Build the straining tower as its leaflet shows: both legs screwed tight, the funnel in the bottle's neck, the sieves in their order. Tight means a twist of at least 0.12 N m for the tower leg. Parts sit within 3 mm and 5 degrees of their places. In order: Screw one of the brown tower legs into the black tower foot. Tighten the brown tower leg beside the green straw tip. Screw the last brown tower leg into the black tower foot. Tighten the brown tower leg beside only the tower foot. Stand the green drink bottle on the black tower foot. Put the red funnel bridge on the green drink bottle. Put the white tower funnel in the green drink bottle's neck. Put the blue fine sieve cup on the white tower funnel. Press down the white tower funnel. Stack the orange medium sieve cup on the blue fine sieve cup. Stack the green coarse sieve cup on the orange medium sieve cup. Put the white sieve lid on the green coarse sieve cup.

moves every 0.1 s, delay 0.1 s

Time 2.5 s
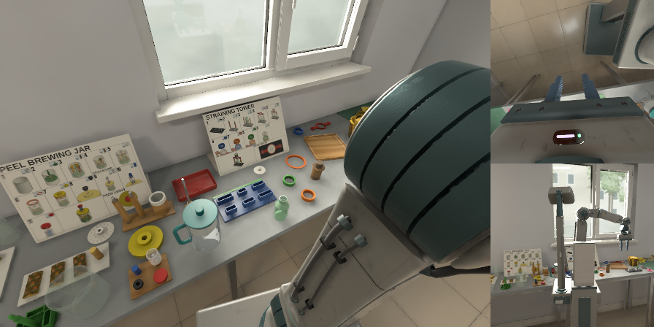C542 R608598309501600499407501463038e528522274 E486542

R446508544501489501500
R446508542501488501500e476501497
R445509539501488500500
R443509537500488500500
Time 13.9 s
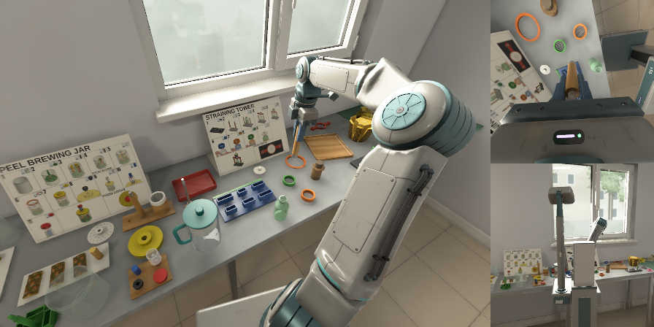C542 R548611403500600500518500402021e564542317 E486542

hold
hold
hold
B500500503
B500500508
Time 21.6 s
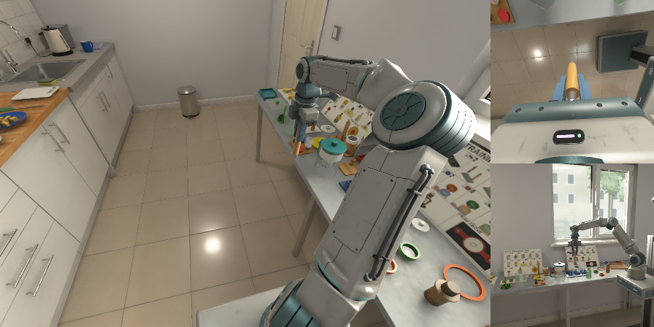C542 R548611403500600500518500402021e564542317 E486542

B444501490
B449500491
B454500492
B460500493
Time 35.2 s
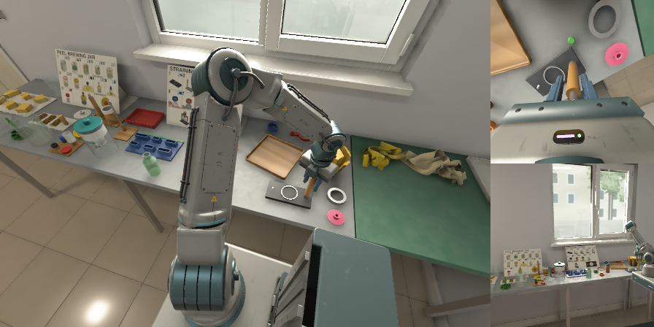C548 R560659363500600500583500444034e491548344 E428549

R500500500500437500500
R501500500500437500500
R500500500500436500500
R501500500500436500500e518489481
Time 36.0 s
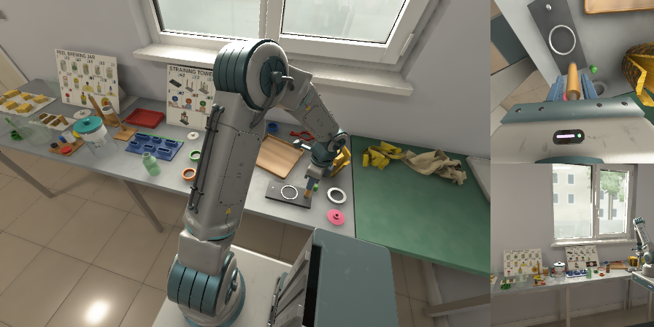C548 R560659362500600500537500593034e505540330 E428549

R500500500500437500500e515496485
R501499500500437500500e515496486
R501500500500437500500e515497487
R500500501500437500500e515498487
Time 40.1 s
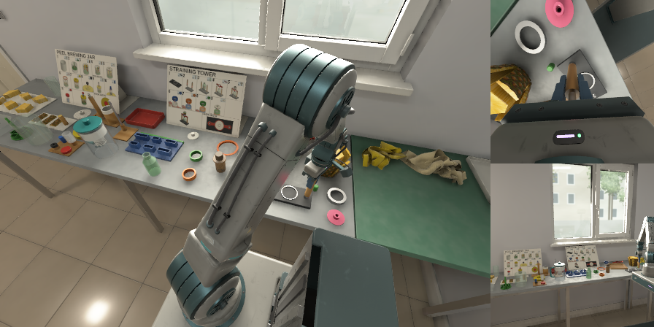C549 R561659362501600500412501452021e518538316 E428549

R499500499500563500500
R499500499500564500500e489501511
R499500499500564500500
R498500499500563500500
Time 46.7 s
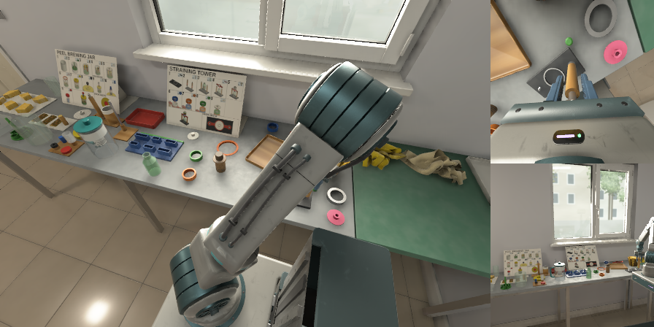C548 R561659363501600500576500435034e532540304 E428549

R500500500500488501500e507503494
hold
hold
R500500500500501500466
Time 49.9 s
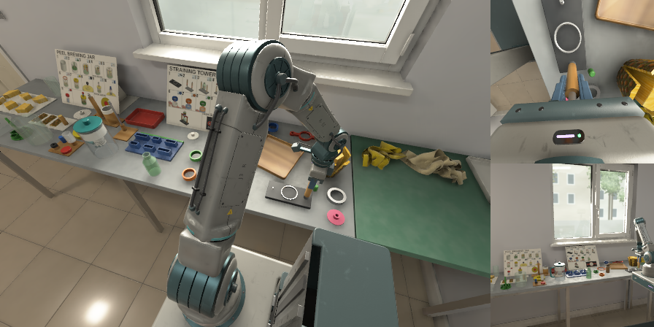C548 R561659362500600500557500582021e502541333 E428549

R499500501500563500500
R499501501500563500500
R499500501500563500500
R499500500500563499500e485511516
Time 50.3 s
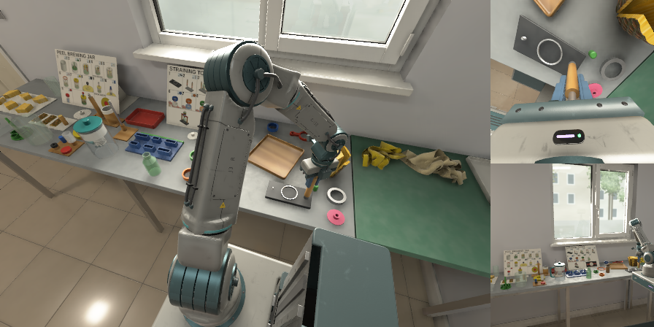C548 R561659363499600500600501508021e495545340 E428549

R499500500500563499500
R499500500500564499500
R500500500500564499500
R500500500500561500500
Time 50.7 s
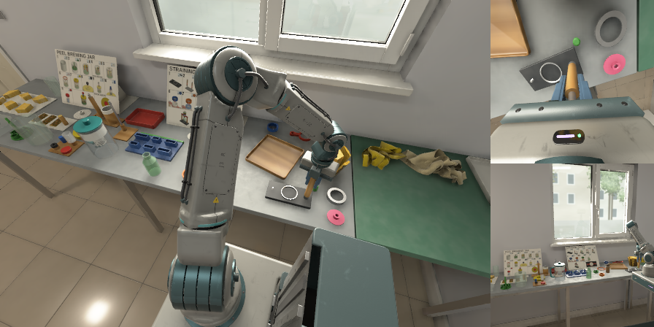C548 R561660363500600500568501427021e489551347 E428549

R500500500500549500500
R500500499500535499500
R500500499500519499500
hold
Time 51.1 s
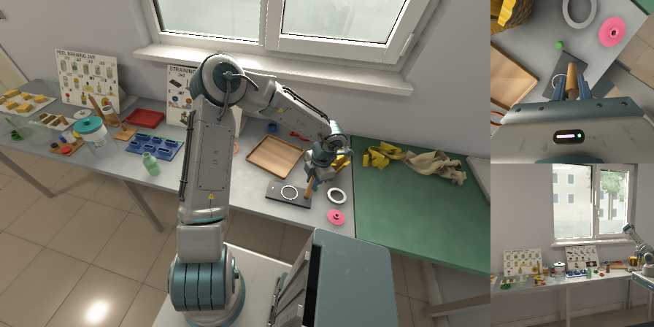C549 R561660363500600501522501402021e486555351 E428549

hold
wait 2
R500500499499500500515
R500500499499500500513
hold
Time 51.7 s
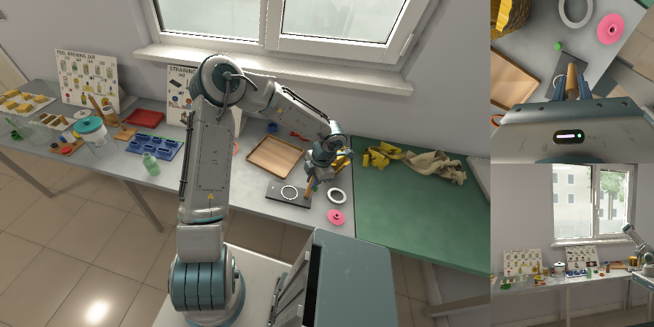C548 R561660363500600500521500402036e486556352 E428549

hold
R500500500500493499500
R500500500500482499500
R499500500500466500500
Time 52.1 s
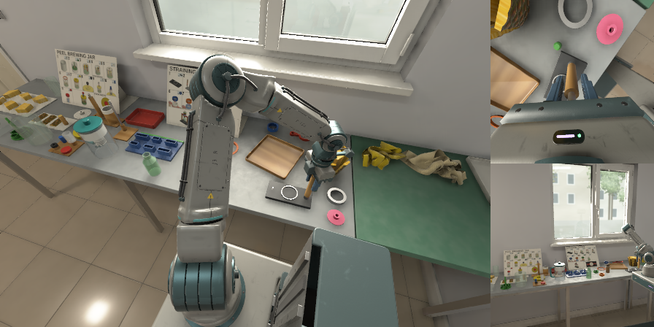C548 R561660363501600500527500404034e486555351 E428549

R500500500500451501500
R500500501500442500500
R500499500500438500500
R499499500500437500500
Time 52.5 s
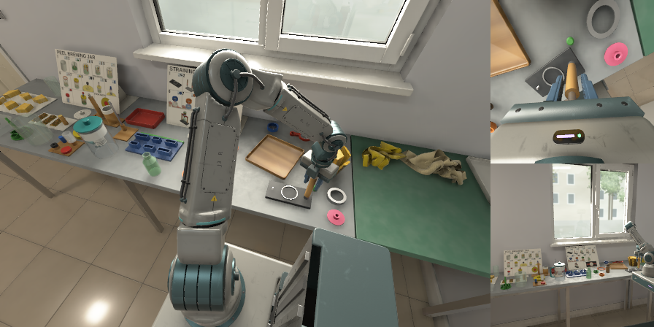C548 R561660363500600500582500443034e491549345 E428549

R500500500500437500500
R500500500500438500500e519486480
R500500500500438501500
R500500500500438501500
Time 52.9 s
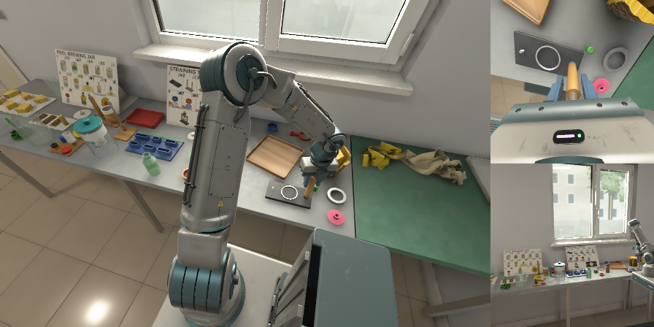C548 R560660362500600500596500527034e498543337 E428549

R500500500500438500500
R500500501500437500500
R500500500500437500500
R500499500500438500500
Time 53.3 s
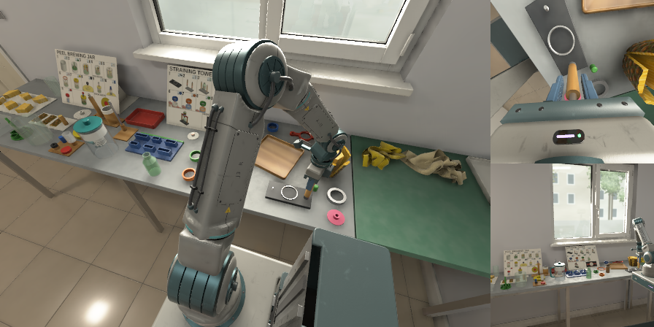C548 R561660362500600500540500592034e504540331 E428549

R500499500500438500500
R500499500500438500500
R500500500500438500500
R500500500500438500500
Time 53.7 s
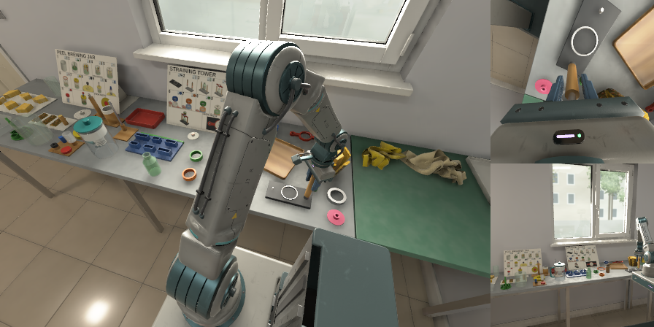C548 R561660362500600500455500589034e510539325 E428549

R500500500500437500500e517498485
R500500500499437500500e516499485
R500500499499438500500
R499500500500438500500
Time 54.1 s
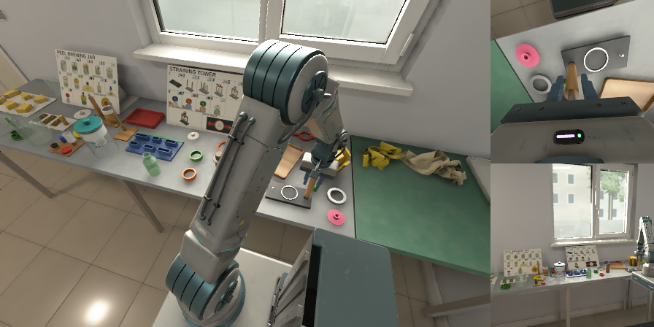C548 R561660362501600500402501522034e516538319 E428549

R499500500500438500500
R500500499500445500500
R500500499500458500500
R500500500500474500500
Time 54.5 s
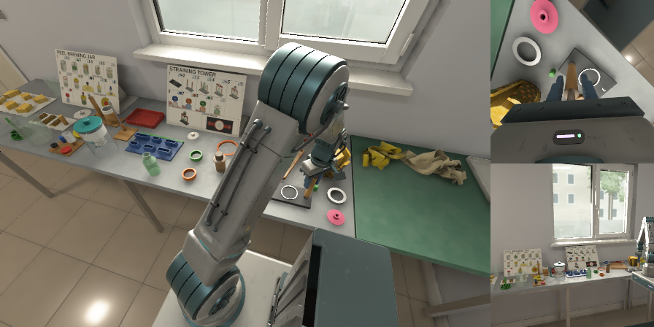C548 R561660362501600500417501444034e520538315 E428549

R500500500500488500500
hold
R500500500
hold
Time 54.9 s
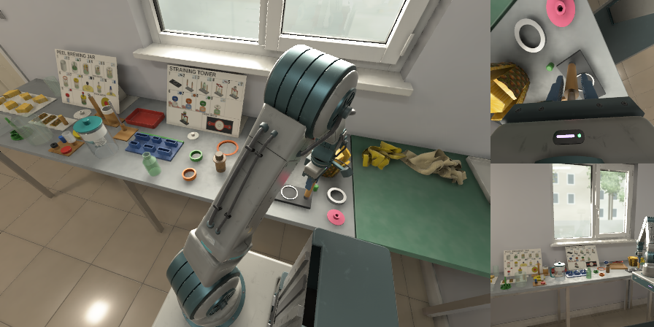C548 R561660362501600500427501431034e521538314 E428549

R499500500500500500466
hold
R500500500
hold
R499500500500506500500
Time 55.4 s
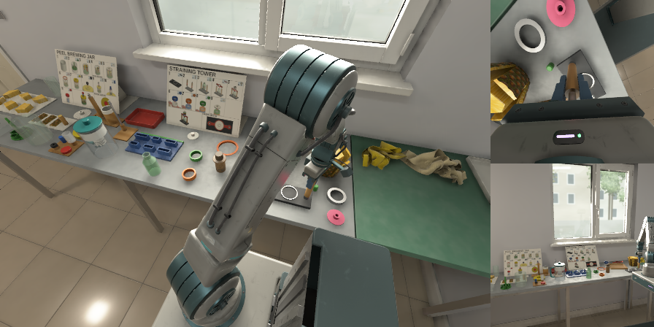C548 R561660362501600500427501431021e521538314 E428549

R499500500500517500500
R499500500500532500500
R499500500500546500500
R499500500500555500500
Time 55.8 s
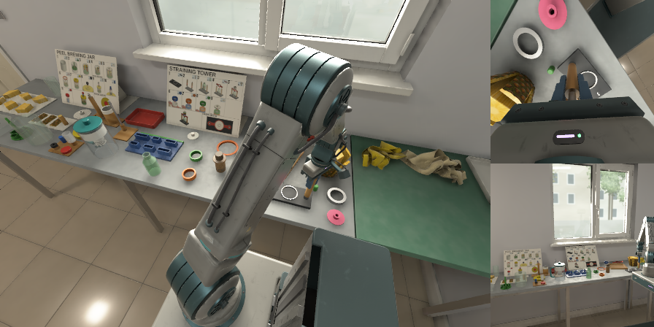C548 R561660362501600500410501457021e518538317 E428549

R499500500500559500500
R499499500500559500500e489500510
R499499500500559500500
R499499500500559500500
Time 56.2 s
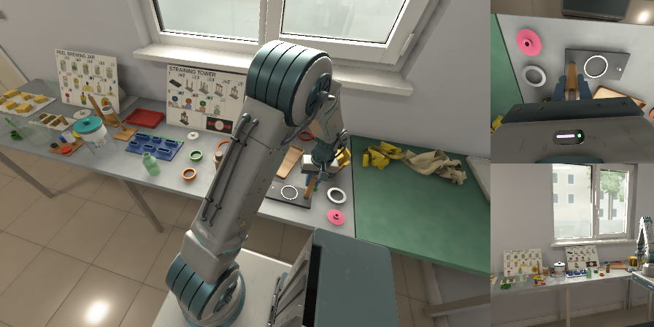C548 R561660362500600499406501535021e514538321 E428549

R499499500500559500500
R499499500500559500500
R498499500500559500500
R498499500500559500500
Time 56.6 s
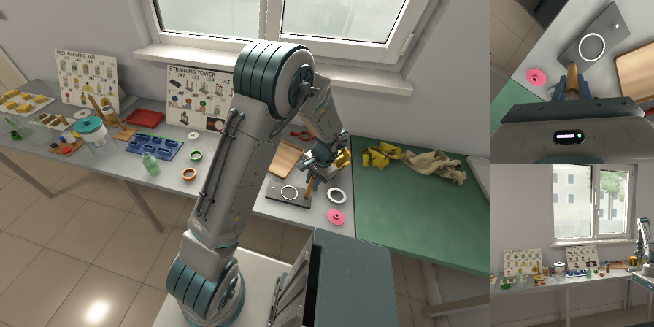C548 R561660362500600499462501593021e508539327 E428549

R498499500500559500500
R498499501500559500500
R498499501500560500500e486505513
R498499501500559500500e486505513
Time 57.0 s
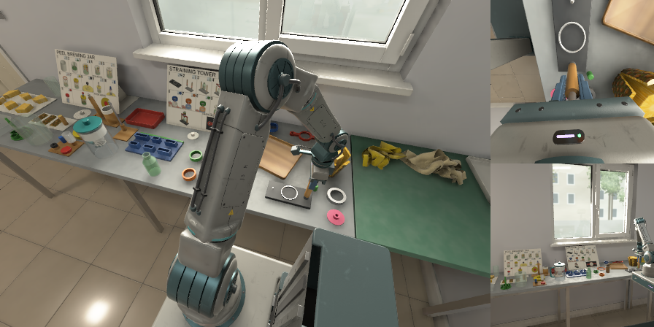C548 R561660362499600500542501591021e502541333 E428549

R499499501500559500500e486506514
R499499501500559500500e484508515
R499499501500559500500e484510516
R499499501500554500500e485510515
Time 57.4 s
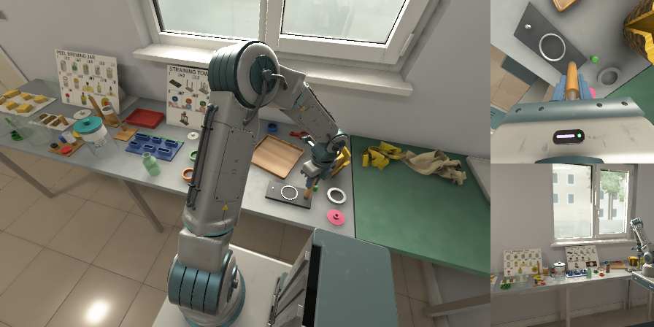C548 R561660362499600500595501530021e497544338 E428549

R499499501500547500500e487509513
R499499501500538500500e489508511
R499499501500532500500e491507510
R500499501500524500500e494505507
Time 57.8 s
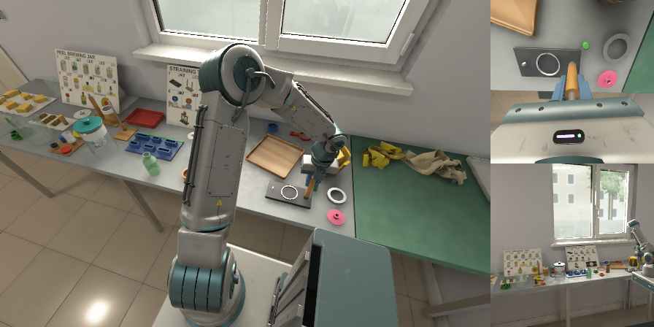C548 R561660362499600501596501471021e493547343 E428549

hold
hold
hold
hold
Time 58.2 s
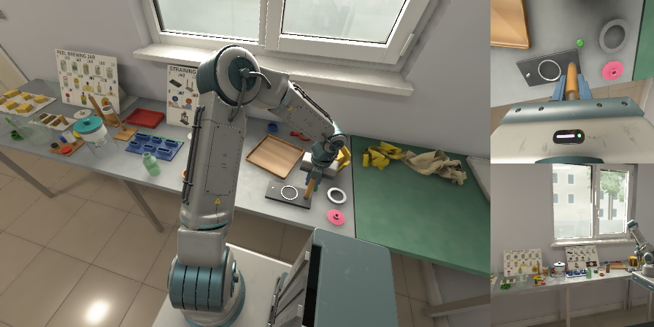C548 R561660363500600501590501457021e492548344 E428549

hold
R499499500500501500517
hold
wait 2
R501492500
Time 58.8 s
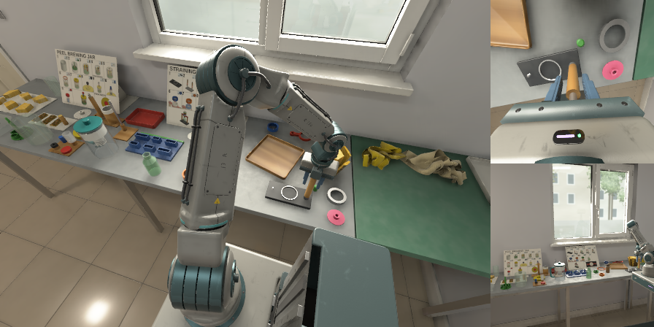C548 R561660363500600501590501456038e492548344 E428549

R501477500
R500459499
R499444498
R496441502500497500500
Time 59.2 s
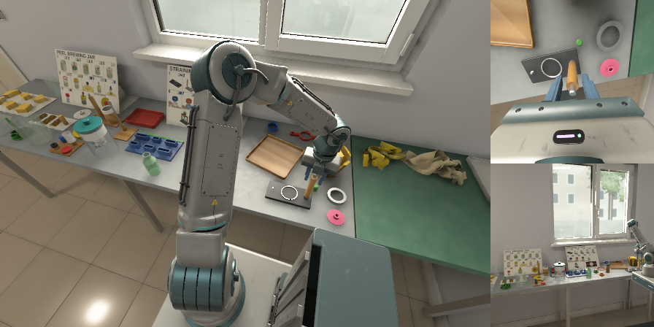C548 R561648363500600501590501456038e488542338 E428549

R494449509499491500500
R487468520499480500500
R480487532499466500500
R473500541500454500500
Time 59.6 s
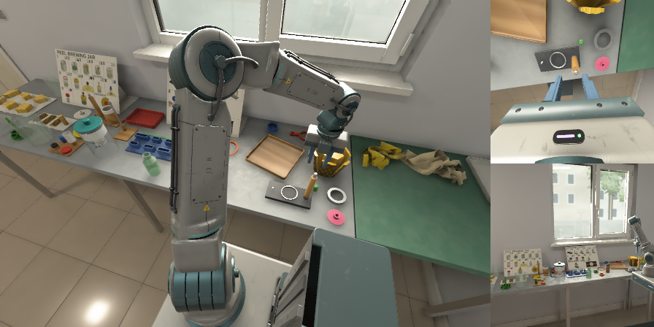C548 R557631368500600500597500474038e483537332 E428549

R470505546500447500500
R468507548500444501500
R468508550500443501500
R470508547500447500500
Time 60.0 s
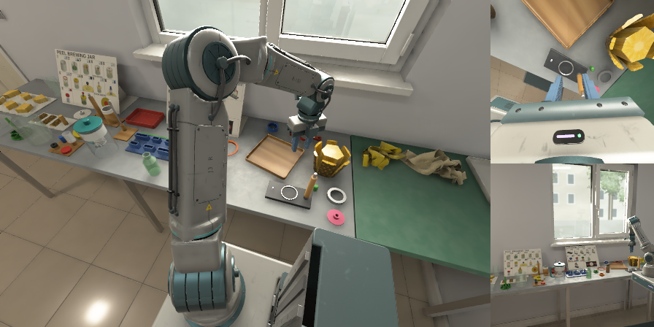C548 R545632386499600499589501547038e483539335 E428549

R474506541500455500500
R479504531501465500500
R487503521501476501500
R493502512500486500500
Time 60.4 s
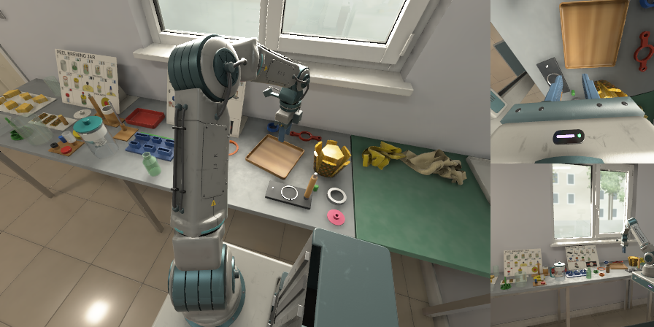C549 R535635402500600500547500588038e483543339 E428549

R497501505500495500500
hold
hold
hold
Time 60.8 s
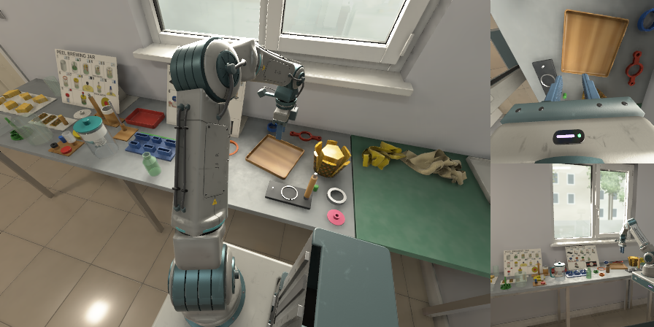C548 R534635404500600499540501592038e484543340 E428549

hold
hold
B503500500
B510500500
B518500501
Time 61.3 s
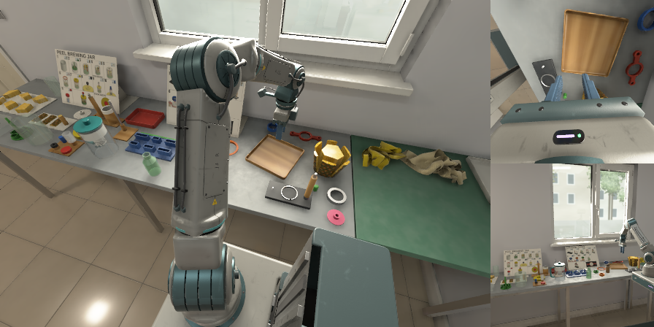C548 R534635404500600500540501591038e483543340 E428549

B526500502
B532500503
B539500503
B545500503
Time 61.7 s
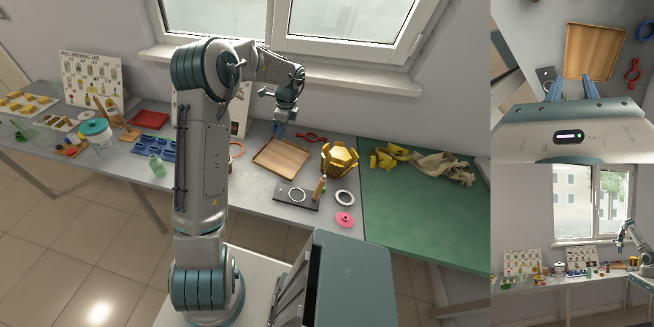C548 R534635404500600500540501591038e481543340 E428549

B552500503
B557500503
B562500503
B566500503
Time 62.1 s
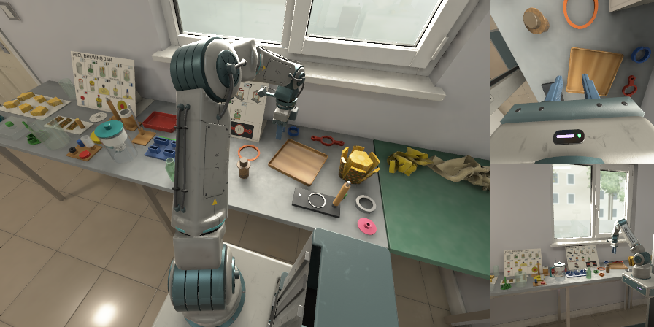C548 R534635404500600500540501591038e480543341 E428549

B570500503
B573501503
B576501503
B577500502
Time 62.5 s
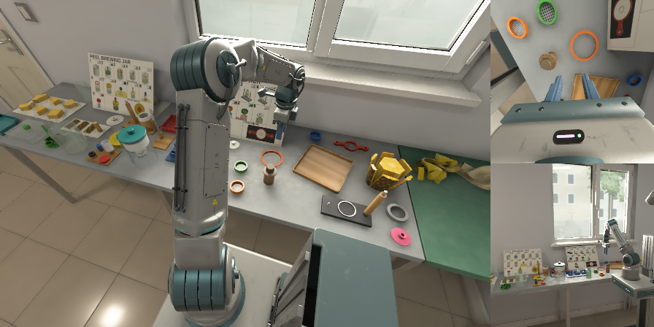C548 R534635404500600500540501591038e480543341 E428549

B578500500
B577500501
B576500503
B575500503
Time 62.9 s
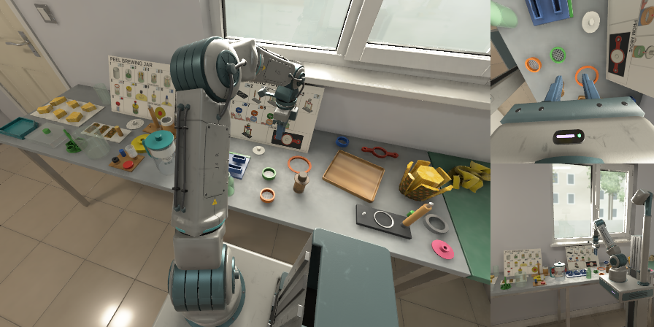C548 R534635404500600499540501591038e480543341 E428549

B573500503
B570500503
B566500503
B562500503
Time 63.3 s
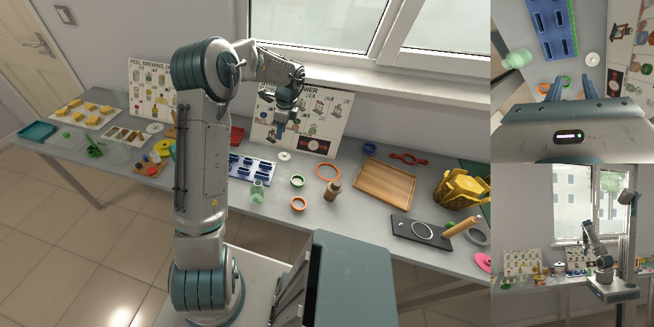C548 R534635404500600499540501591038e480543341 E428549

B557500502
B551500502
B545500502
B539500501
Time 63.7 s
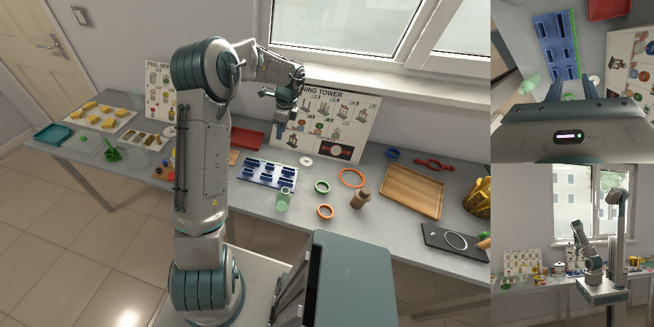C548 R534635404500600499540501591038e482543340 E428549

B532500501
B525500501
B517500501
B510500500
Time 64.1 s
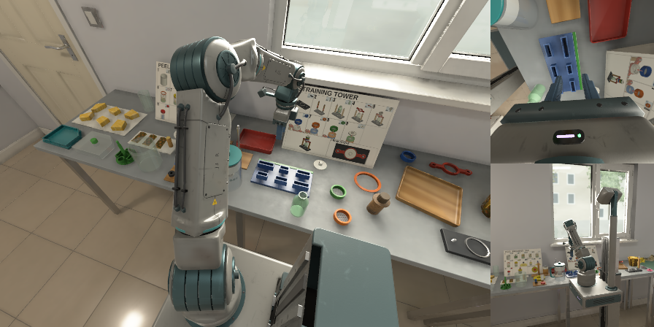C548 R534635404500600499540501591038e483543340 E428549

hold
hold
hold
hold
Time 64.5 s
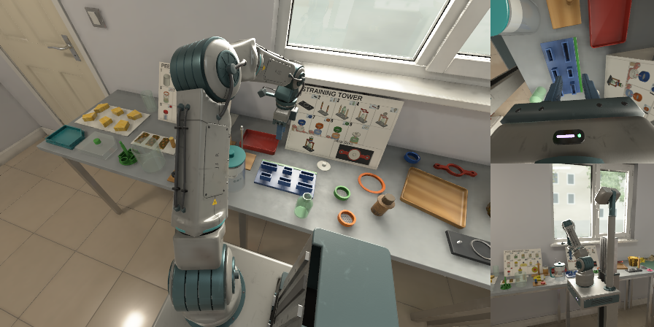C548 R534635404500600500540501591038e483543340 E428549

hold
R491500505500490500500 B500500500
R481500511500478500500
R468498519500464500500
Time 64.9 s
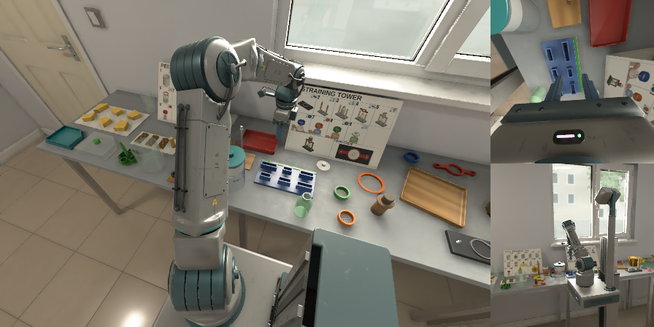C548 R532635405500600500532501595038e483543340 E428549

R460497524500454500500
R454497529500447500500
R451499531500444500500
R450499531500443500500
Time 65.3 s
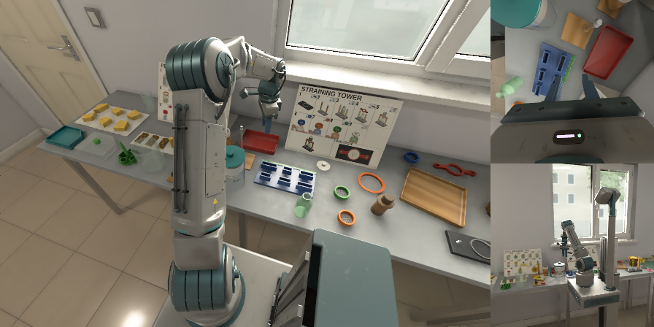C548 R516634415500600499468501595038e480544341 E428549

R450498529500443500500
R450499528500443500500
R450500529500443501500
R450501528500443501500
